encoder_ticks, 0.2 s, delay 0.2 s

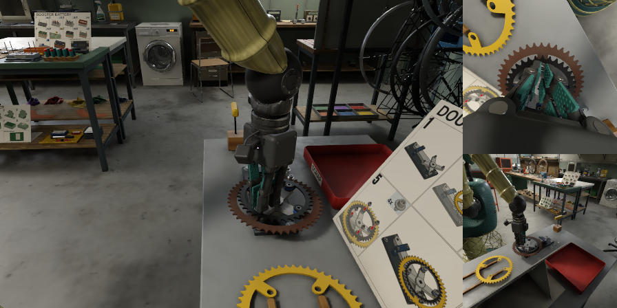R joints 170 15 -31 123 -11 -41 -2, 495 -526 965, 0 0 -100, 39 92 0, 9. Torso joints 506. Base. Camera 75 -714 1312, 74 47 -48, 53 -85 0
3977,2215,1692,3449,1924,1587,2020,9,506,0,0,2048

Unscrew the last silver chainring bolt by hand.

3980,2212,1703,3459,1923,1589,1499,6,506,0,0,2048
